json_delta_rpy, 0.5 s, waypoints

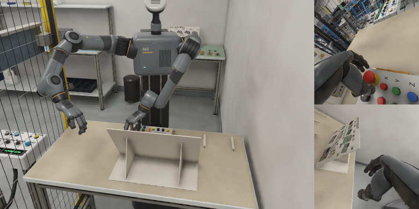R 622 -400 266, 0 0 -100, 66 75 0, 51, tips 16 13 124, 27 81 125, 6 81 125, -13 40 66. L 369 -159 72, 0 -1 -100, -49 87 0, 50, tips 16 -14 123, 27 -80 125, 6 -80 125, -13 -40 67. Camera 1590 -120 863, -89 7 -45, 8 100 0

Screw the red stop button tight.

{"right": {"position": {"x": 0.0, "y": 0.0, "z": 0.3}, "thumb": {"thumb_x": 0.1, "thumb_y": 0.5, "thumb_z": 0.0}, "index": {"index_x": -0.2, "index_y": -0.6, "index_z": 0.0}, "middle": {"middle_x": 0.0, "middle_y": 0.1, "middle_z": 0.0}, "ring": {"ring_x": 0.0, "ring_y": -0.1, "ring_z": 0.1}}, "left": {"position": {"x": 0.2, "y": -1.0, "z": 0.8}, "rotation": {"roll": 0.2, "pitch": -0.1, "yaw": 34.1}, "thumb": {"thumb_x": 0.1, "thumb_y": 0.1, "thumb_z": 0.0}, "index": {"index_x": 0.4, "index_y": -0.1, "index_z": 0.0}, "middle": {"middle_x": 0.0, "middle_y": -0.5, "middle_z": 0.2}, "ring": {"ring_x": 0.0, "ring_y": 0.0, "ring_z": 0.1}}}
